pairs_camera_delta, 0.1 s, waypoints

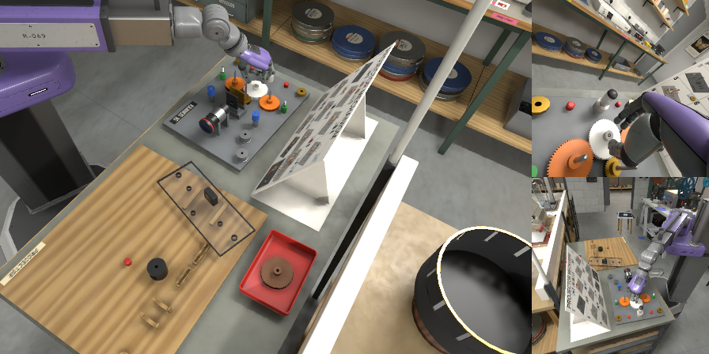R -29 -287 1122, -6 56 83, 98 -13 16, 26, tips 15 27 122, 24 68 122, 6 68 122, -8 29 67, -17 31 59. Base. Camera 842, 6 -56 -83

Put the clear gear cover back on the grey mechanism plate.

position x=-6 y=-3 z=-95 rotation rx=-0.2 ry=-3.6 rz=-5.2 grip=+3 thumb thumb_x=+0 thumb_y=-1 thumb_z=+0 index index_x=+0 index_y=+4 index_z=+0 middle middle_x=+0 middle_y=+1 middle_z=+0 ring ring_x=-1 ring_y=+2 ring_z=+10 little little_x=-1 little_y=+1 little_z=+12 | base forward=+0 left=+0 turn_left=+0.0
